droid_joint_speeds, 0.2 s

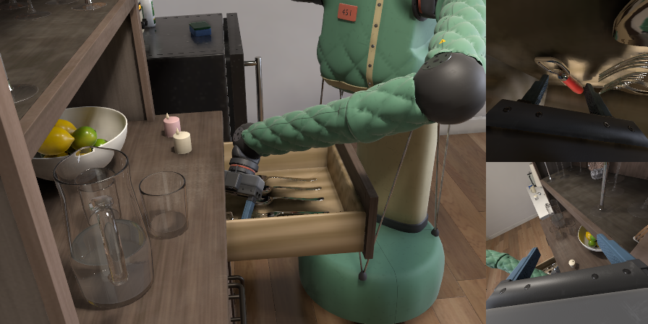R joints 102 66 -72 136 65 -63 -124, 652 -193 552, 81 40 -44, 43 -90 -3, 110. L joints 87 23 -118 112 -149 87 -58, 744 19 21, 71 23 -67, -29 96 2, 69. Torso joints 555. Camera 1388 706 707, -63 -61 -49, -67 74 -5

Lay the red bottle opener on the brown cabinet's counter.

[0.00, 0.00, 0.00, 0.00, 0.00, 0.00, 0.00, 0.00, 0.02, -0.03, 0.00, -0.05, 0.16, 0.00, -0.14, 0.38, 0.000]
